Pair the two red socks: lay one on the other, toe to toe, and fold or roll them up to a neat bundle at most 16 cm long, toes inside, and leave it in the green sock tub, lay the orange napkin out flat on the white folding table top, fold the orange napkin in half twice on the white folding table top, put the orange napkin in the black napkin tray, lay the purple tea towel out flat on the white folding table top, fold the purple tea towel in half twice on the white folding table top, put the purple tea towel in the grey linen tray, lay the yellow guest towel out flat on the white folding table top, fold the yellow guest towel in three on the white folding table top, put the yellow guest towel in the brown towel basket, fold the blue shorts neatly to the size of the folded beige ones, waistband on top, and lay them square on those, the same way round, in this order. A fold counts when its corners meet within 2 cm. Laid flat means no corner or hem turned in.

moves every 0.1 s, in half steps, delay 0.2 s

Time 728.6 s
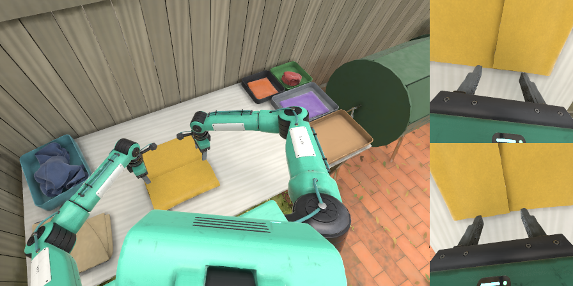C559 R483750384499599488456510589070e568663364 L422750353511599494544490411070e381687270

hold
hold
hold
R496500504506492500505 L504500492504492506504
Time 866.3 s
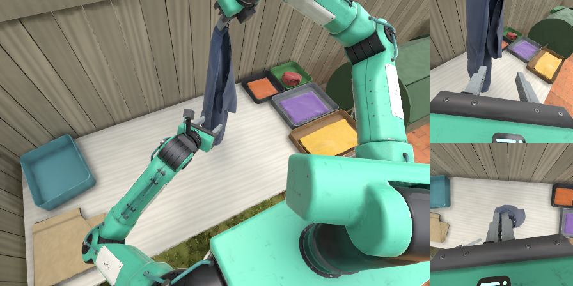C559 R502599402464584541575500566003e603598383 L497660363544542580588500452056e417693270

hold
L500500498
hold
hold
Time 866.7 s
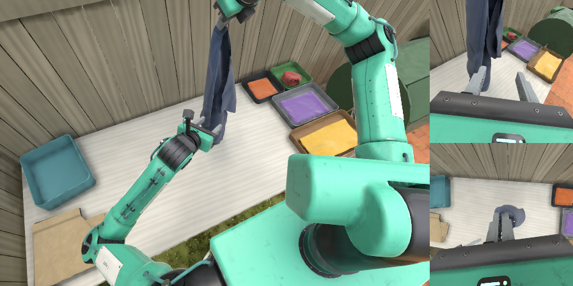C559 R502599402463584541575500566003e603598383 L496660363544542579588500452056e417692270

R500498498
hold
hold
hold
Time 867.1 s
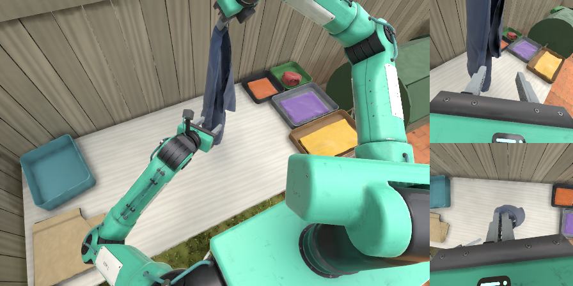C559 R502599402463584541575500566003e603598383 L496661363544542579588500452056e416693270

hold
hold
hold
hold
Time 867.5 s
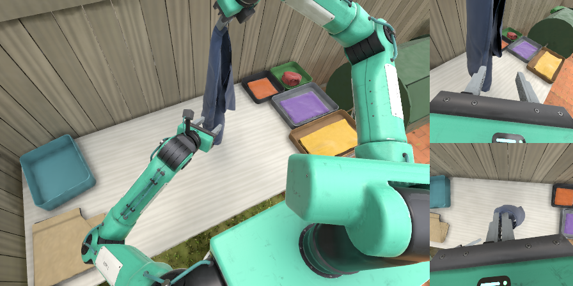C559 R502599403463584541575500566003e603598383 L496661363544542579588500452056e416693270

hold
hold
hold
hold
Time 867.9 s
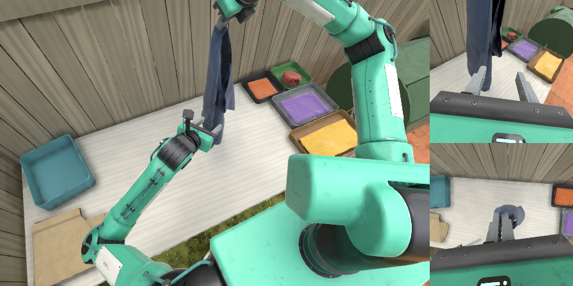C559 R502599403463584541575500566003e603598383 L496661363544542579588500452056e416693270

hold
hold
hold
hold
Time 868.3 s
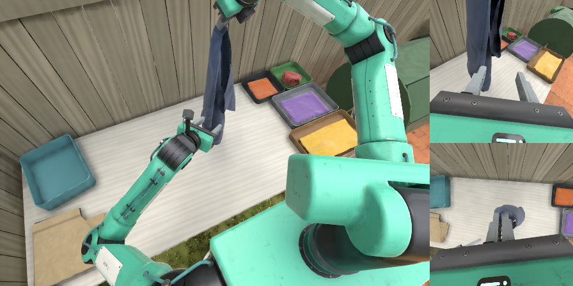C559 R502599403463584541575500566003e603598383 L496661363544542579588500452056e416693270

hold
hold
hold
hold
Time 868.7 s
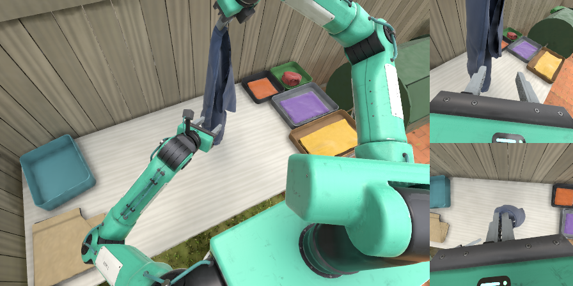C559 R502599403463584541575500566003e603598383 L496661363544542579588500452056e416693270

hold
hold
hold
hold
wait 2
